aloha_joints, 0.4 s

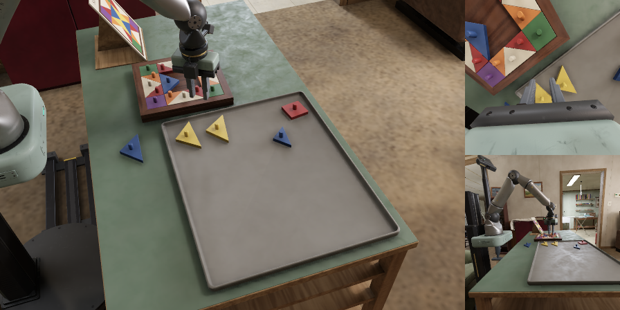R joints 10 34 10 103 -8 44 -51, 557 -14 90, 0 0 -100, 83 -56 -1, 28. Torso joints 484. Base. Camera 394 -947 800, 18 68 -71, 95 -30 -5
[0.169, 0.597, 0.182, 1.793, -0.141, 0.768, -0.892, 0.25, 0.484, 0.000, 0.000, 0.000]

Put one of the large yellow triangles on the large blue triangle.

[0.265, 0.679, 0.183, 1.708, -0.165, 0.771, -1.039, 0.25, 0.484, 0.000, 0.000, 0.000]
